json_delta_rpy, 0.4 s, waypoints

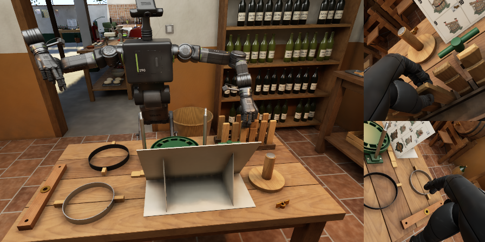R 409 -390 382, 0 0 -100, 77 64 0, 96, tips 15 -12 123, 23 106 124, 6 106 125, -10 40 66, -21 39 60. L 458 477 147, 0 0 -100, -100 -1 0, 10, tips 15 -35 125, 24 -59 125, 7 -60 126, -10 -40 66, -21 -39 60. Base. Camera 1398 84 664, -89 7 -45, 9 100 -2

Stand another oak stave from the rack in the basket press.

{"right": {"position": {"x": 0.7, "y": -0.2, "z": -0.4}, "rotation": {"roll": 0.2, "pitch": -0.7, "yaw": 0.1}, "thumb": {"thumb_x": -0.2, "thumb_y": 0.4, "thumb_z": 0.1}, "index": {"index_x": -0.1, "index_y": 0.1, "index_z": -0.1}, "middle": {"middle_x": 0.1, "middle_y": 0.0, "middle_z": 0.0}, "ring": {"ring_x": -0.1, "ring_y": 0.6, "ring_z": -0.2}, "little": {"little_x": -0.2, "little_y": -0.3, "little_z": 0.2}}, "left": {"position": {"x": 0.3, "y": 0.7, "z": 13.4}, "rotation": {"roll": 0.5, "pitch": -0.1, "yaw": -0.5}, "grip": 0.00, "thumb": {"thumb_x": 3.3, "thumb_y": -28.4, "thumb_z": -11.9}, "index": {"index_x": -2.0, "index_y": 10.9, "index_z": -4.4}, "middle": {"middle_x": -1.2, "middle_y": 13.1, "middle_z": -6.2}, "ring": {"ring_x": 0.0, "ring_y": 0.0, "ring_z": -3.0}, "little": {"little_x": 1.0, "little_y": 0.0, "little_z": -3.0}}, "base": {"forward": 0.4, "left": 0.3, "turn_left": 0.0}}
